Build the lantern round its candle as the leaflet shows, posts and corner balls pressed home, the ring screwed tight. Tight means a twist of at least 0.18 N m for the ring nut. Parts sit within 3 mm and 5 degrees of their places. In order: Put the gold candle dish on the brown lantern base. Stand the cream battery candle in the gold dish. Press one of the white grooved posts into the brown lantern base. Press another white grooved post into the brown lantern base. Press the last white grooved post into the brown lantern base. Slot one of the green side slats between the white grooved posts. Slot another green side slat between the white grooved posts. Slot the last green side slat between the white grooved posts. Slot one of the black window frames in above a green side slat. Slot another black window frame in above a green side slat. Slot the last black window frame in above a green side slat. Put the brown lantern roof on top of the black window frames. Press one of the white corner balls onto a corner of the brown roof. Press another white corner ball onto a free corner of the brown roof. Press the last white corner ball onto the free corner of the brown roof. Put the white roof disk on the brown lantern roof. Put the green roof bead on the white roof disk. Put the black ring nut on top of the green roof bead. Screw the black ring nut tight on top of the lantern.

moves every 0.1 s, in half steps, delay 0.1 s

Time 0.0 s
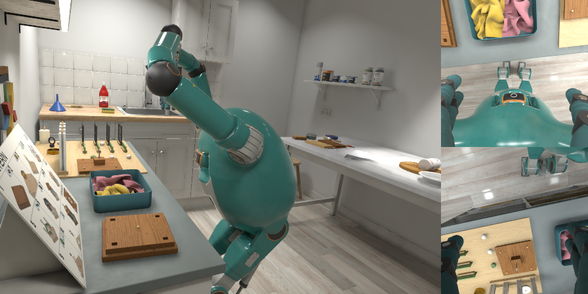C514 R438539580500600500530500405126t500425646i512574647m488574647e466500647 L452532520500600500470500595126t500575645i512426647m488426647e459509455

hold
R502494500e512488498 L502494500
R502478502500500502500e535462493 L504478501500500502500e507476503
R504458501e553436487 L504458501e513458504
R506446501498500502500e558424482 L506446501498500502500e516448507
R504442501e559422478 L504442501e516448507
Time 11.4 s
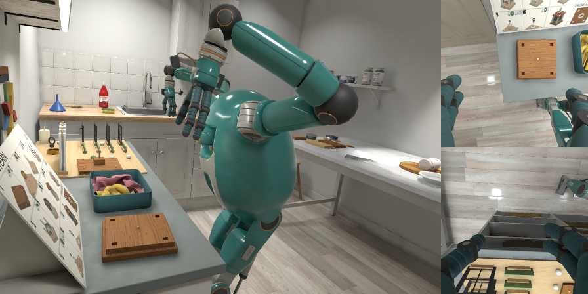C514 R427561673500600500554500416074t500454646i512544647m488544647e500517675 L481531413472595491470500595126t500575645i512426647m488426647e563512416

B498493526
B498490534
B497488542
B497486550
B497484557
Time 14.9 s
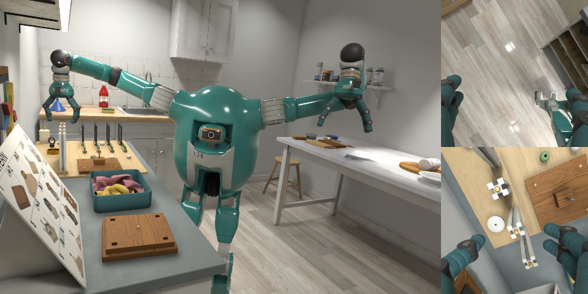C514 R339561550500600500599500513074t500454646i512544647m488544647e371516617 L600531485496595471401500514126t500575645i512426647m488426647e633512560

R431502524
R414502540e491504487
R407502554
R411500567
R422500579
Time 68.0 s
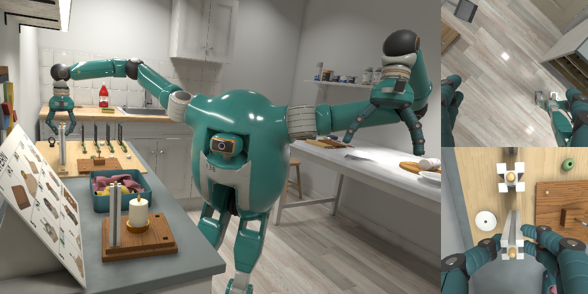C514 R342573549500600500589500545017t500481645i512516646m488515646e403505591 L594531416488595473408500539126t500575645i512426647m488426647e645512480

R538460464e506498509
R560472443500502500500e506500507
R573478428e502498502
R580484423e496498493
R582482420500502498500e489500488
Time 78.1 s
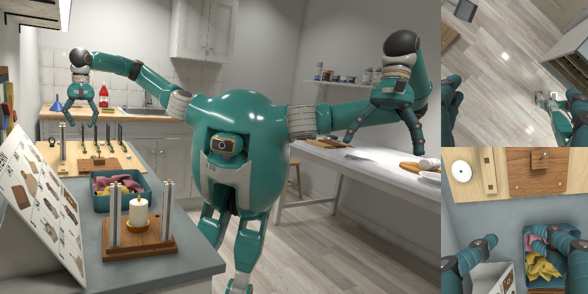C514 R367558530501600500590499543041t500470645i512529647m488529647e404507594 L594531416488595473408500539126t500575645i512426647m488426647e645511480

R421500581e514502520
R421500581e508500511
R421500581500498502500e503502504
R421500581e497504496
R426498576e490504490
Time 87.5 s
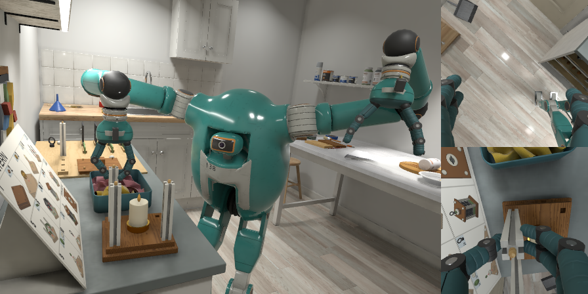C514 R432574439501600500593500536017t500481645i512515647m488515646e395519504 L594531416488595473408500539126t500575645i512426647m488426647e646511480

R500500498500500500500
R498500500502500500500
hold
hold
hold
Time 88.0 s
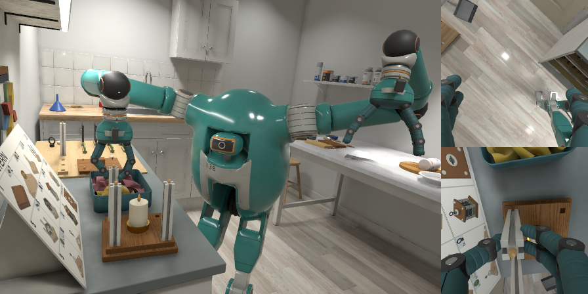C514 R432574439501600500593499536017t500481644i512515647m488515646e395519504 L594531416488595473408500539126t500575645i512426647m488426647e645511480

hold
R500498500
R500496500
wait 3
Rt500511496i500489496m500491497
R498494500t500501500i500499500m500499500
Rt500499500i500501500m500501500
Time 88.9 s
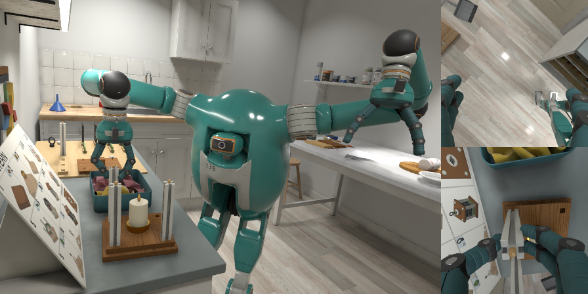C514 R432573439501600500593499536018t500480645i512515647m488516647e395519504 L594531416488595473408500539126t500575645i512426647m488426647e645511480

R500492500t500498500i500502500m500503500
R500486500t500497499i500503499m500503499
R500478500t500492499i500511499m500509499
R500458500t500490500i500512499m500510500
R495440507t500494501i500509500
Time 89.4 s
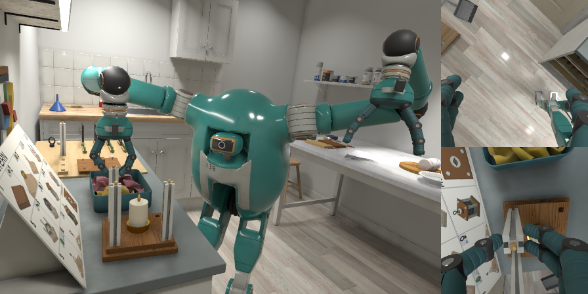C514 R432569439501600500594499535031t500474644i512523647m488522646e395517504 L594531416488595473408500539126t500575645i512426647m488426647e645511480

R478446531
R458462555m500502500
R442482577502498500500
R434494589
R431500593500498500500
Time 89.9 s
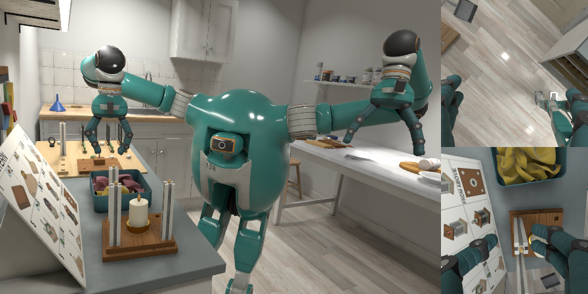C514 R420558455501600500593499536042t500470645i512529647m488529647e388513521 L594531416488595473408500539126t500575645i512426647m488426647e645511480

R429500594
R429498592500498500500
R431498592
R431500592502498502500
R431500592502496502500
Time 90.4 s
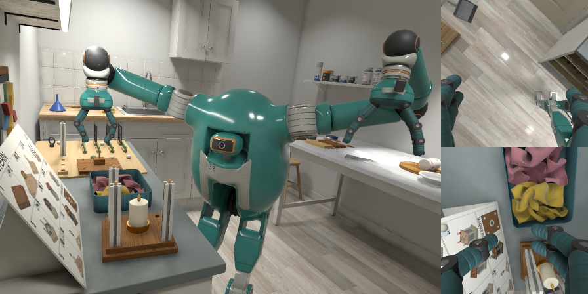C514 R403558478501600499593500538042t500470645i512529647m488529647e385511553 L594531416488595473408500539126t500575645i512426647m488426647e645511480

R431500592
R430500590
R430500590500498500500
R430500590e537490580
R430500590e535498572
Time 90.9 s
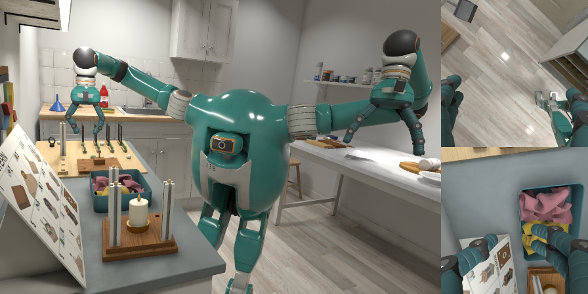C514 R384558503500600500592500540042t500470645i512529647m488529647e393508579 L594531416488595473408500539126t500575645i512426647m488426647e646511480

R431500592502498502500
R429500592
R428500590500498500500
R430500590500498500500
R431500592500498502500e525502532
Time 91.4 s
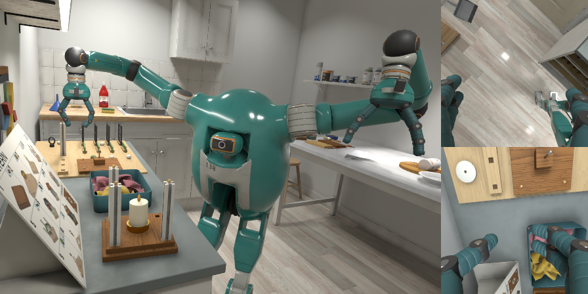C514 R365558528501600500591500541042t500470645i512529647m488529647e403507594 L594531416488595473408500539126t500575645i512426647m488426647e646511480

R431500592500498502500e519506525
R431500592e513504516
R433500591502498502500e508502509
R433502591e501502504
R431502592500498502500e495502497
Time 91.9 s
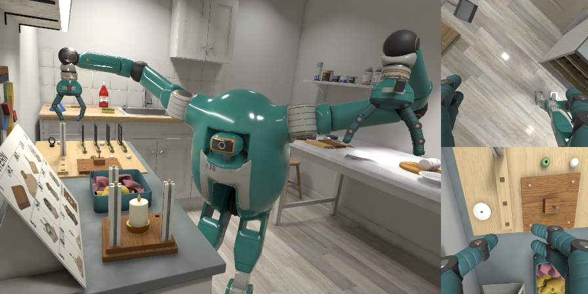C514 R346558554500600500590500543042t500470645i512529647m488529647e406508598 L594531416488595473408500539126t500575645i512426647m488426647e645511480

R428500590500496502500e487504488
R433500585
R440502577
R455510560
R471518538
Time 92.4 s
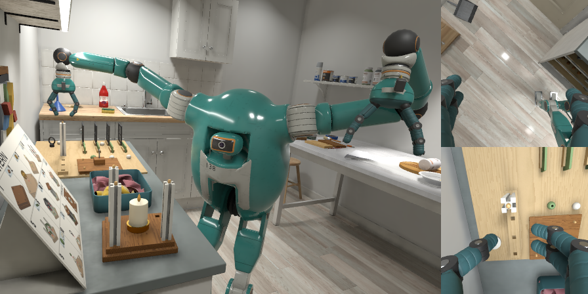C514 R329559577500600500590500544042t500470645i512529647m488529647e401509592 L594531416488595473408500539126t500575645i512426647m488426647e646511480

R483522518
R493520504
R498512498500498500500
hold
hold
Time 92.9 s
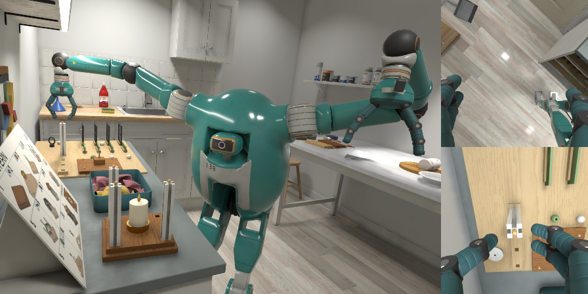C514 R326563580500600500589500545042t500470645i512529647m488529647e400510591 L594531416488595473408500539126t500575645i512426647m488426647e646511480

R502508498
R502516498
R502526498
R502534498
R502538498
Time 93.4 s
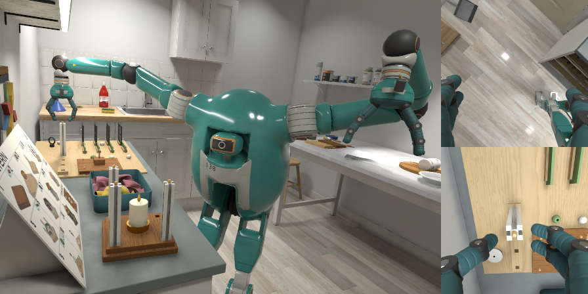C514 R326568580500600500589500545042t500470645i512529647m488529647e400510592 L594531416488595473408500539126t500575645i512426647m488426647e645511480

R500536500e499512504
R500530500
R500520500
R500510500
hold
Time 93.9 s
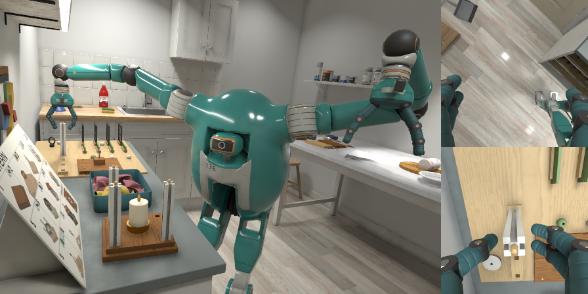C514 R326576580500600500589500545042t500470645i512529647m488529647e400512592 L594531416488595473408500539126t500575645i512426647m488426647e645511480

hold
hold
Rt500505500i500495500m500495500
hold
Rt500505500i500495500m500495500
Rt500505500i500495500m500495500
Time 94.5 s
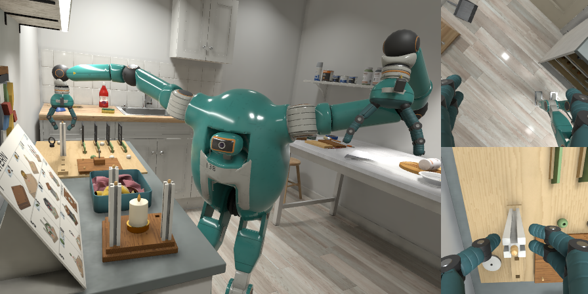C514 R326576580500600500589500545032t500475645i512524647m488524647e400512592 L594531416488595473408500539126t500575645i512426647m488426647e645511480

Rt500505500i500495500m500495500
Rt500505500i500495500m500495500
Rt500505500i500495500m500495500
Rt500505500i500495500m500495500
Rt500500499i500495500m500499500
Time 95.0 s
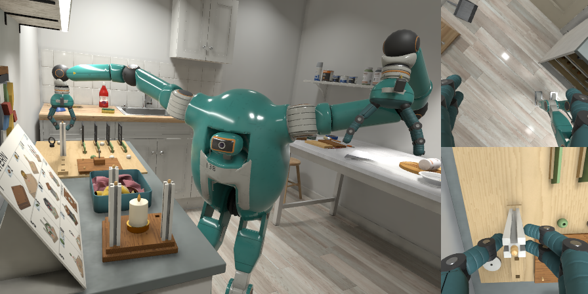C514 R326576580500600500589500545021t500480646i512519647m488519647e400512592 L594531416488595473408500539126t500575645i512426647m488426647e645511480

Rt500509497i500494498m500494498
Rt500518492i500488495m500487495
Rt500525488i500483492m500481492
hold
Rt500523489i500483493m500481492
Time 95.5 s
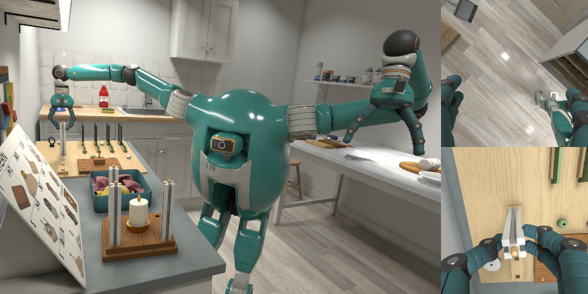C514 R326576580500600500589500545017t500483645i512516646m488518646e400512592 L594531416488595473408500539126t500575645i512426647m488426647e645511480

R500496500t500518493i500487495m500485495
R498486500t500516494i500488496m500486495
R502472498
R506458489
R520458469
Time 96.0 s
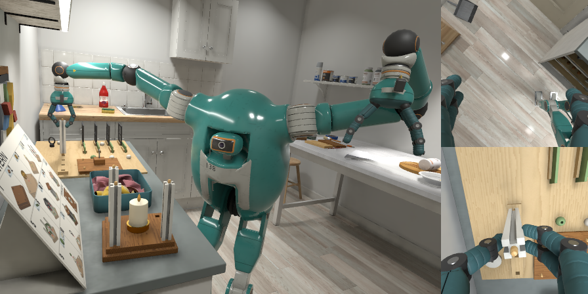C514 R326570579500600500589500545018t500482645i512517646m488518646e400511592 L594531416488595473408500539126t500575645i512426647m488426647e645511480

R538470443500502500500
R554480424e518494521
R562486412500502500500e516496517
R565488407t500519492i500486495m500484494e510494510
R567490409500502498500t500521490i500484493m500483493e505494503
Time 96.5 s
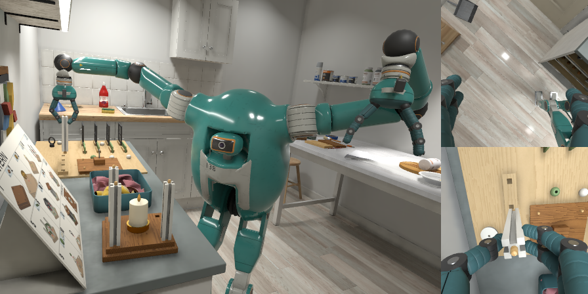C514 R342564556499600500590501544018t500482645i512517646m488518646e405508597 L594531416488595473408500539126t500575645i512426647m488426647e645511480

R568490411t500523489i500483493m500481492e497496496
R568490411500502498500e494498491
R570488412e489498488
R573490416500502498500e486500482
R575488416e482500479
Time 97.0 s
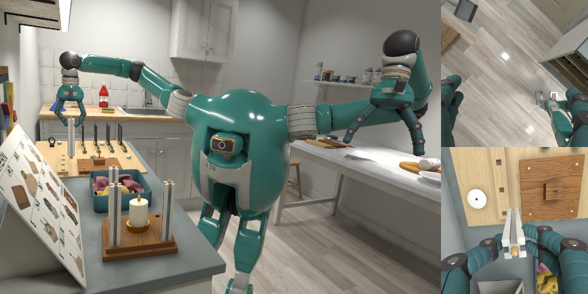C514 R360561534499600501591500542017t500483645i512516646m488518646e403508595 L594531416488595473408500539126t500575645i512426647m488426647e646511480

R577490415e476502470
R577486417498502498500t500520491i500484494m500482493
R578492419t500516494i500488496m500486495
R580492421500502498500
R580496421t500517493i500487495m500485494
